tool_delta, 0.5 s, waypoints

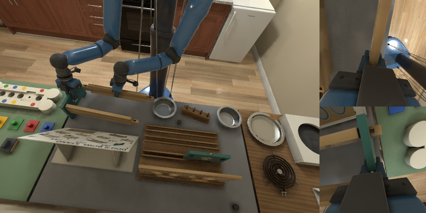R -447 734 482, -5 97 -25, -99 -2 15, 20. L -200 740 525, -25 97 4, 16 0 99, 22. Base. Camera 833, 7 86 51, 100 -8 0

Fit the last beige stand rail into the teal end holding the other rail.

R500500500502500500481 L515498503500500500478 B500500500
